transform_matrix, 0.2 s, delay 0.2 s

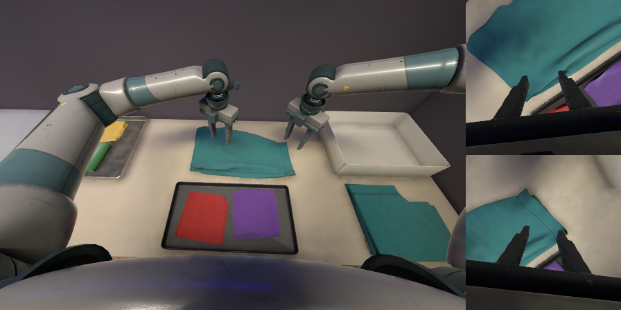R 560 -231 152, 1 0 -100, -75 -66 0, 56. L 560 62 162, 0 0 -100, -52 -86 0, 60. Base. Camera 128 1 675, 56 2 -83, 3 -100 0
right matrix: 0.663 -0.748 0.008 0.560 -0.748 -0.663 -0.003 -0.231 0.008 -0.004 -1.000 0.152; gripper: 0.056
left matrix: 0.855 -0.518 0.000 0.560 -0.518 -0.855 0.002 0.062 -0.001 -0.002 -1.000 0.162; gripper: 0.060
base: 0.000 0.000 0.000

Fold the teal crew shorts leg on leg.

right matrix: 0.456 -0.890 0.007 0.535 -0.890 -0.456 -0.003 -0.231 0.005 -0.005 -1.000 0.131; gripper: 0.053
left matrix: 0.632 -0.775 0.000 0.536 -0.775 -0.632 0.003 0.041 -0.002 -0.002 -1.000 0.137; gripper: 0.054
